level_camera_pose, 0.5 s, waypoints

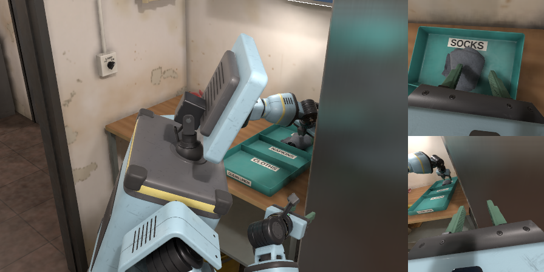R 281 784 1001, 61 27 75, 78 0 -63, 50. L 447 902 1675, 17 84 51, 69 27 -67, 60. Base. Camera 969, 0 47 88, 100 0 0
R570696500561527575578500437050 L612726669517584551569527433060 B500500500

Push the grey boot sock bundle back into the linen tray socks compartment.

L611732669516584551569528433060
